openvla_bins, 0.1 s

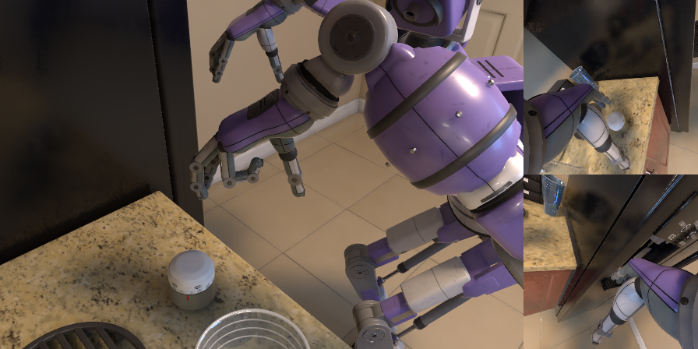R -24 -181 817, -1 82 57, -100 -3 2, 96, tips 15 -12 123, 21 106 124, 4 106 125, -13 107 122. L -14 16 554, -2 82 57, 100 3 0, 96, tips 15 12 123, 24 -106 124, 6 -106 125, -10 -40 66. Camera 497, 1 -82 -57

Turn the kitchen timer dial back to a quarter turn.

128 128 128 128 128 128 255 128 128 128 128 128 128 128 128 128 128 128 128 128 128 128 128 128 128 255 128 128 128 128 128 128 128 128 128 128 128 128
